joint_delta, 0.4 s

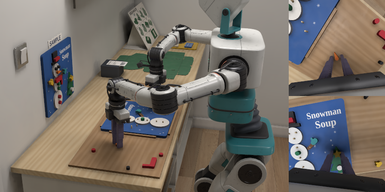R joints 84 37 -93 114 83 -86 98, 391 -126 844, 0 0 -100, -35 -94 0, 30. L joints 84 45 -95 93 85 -81 -91, 494 241 824, 0 0 -100, -65 76 0, 29. Torso joints 330. Base. Camera 132 1714 1701, 15 -90 -40, -98 -17 1

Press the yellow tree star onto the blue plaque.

R495500497499493504500515 L500500500499500500499500
